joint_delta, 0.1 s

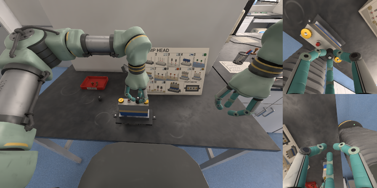R joints 111 62 -81 128 -114 133 61, 346 -290 1039, 0 0 -100, -77 64 0, 21, tips 0 -18 147, 16 10 146, -16 9 147. L joints 106 20 -92 107 -109 108 36, 427 36 981, -1 0 -100, 96 -29 -1, 22, tips 0 19 146, 16 -10 147, -17 -10 146. Torso joints 295. Base. Head 3 45. Camera 107 3 1333, 70 4 -71, 5 -100 0

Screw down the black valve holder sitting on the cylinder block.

R500500500500500500500501i500500500m500500500 L514499483502515479303484t500498500i497501500m503501500 B500500500
